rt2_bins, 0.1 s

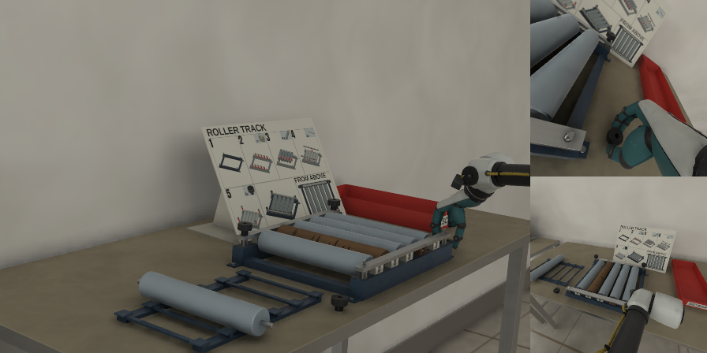R 416 -694 26, 0 0 -100, 85 -52 0, 28, tips 17 24 124, 25 67 125, 7 67 125, -10 43 56, -22 42 51. Base. Camera 101 1214 532, 38 -90 -19, -92 -40 5

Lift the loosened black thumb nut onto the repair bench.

0 128 128 136 128 128 128 115 127 125 128 128 132 128 127 132 128 128 127 130 128 127 130 128 128 128
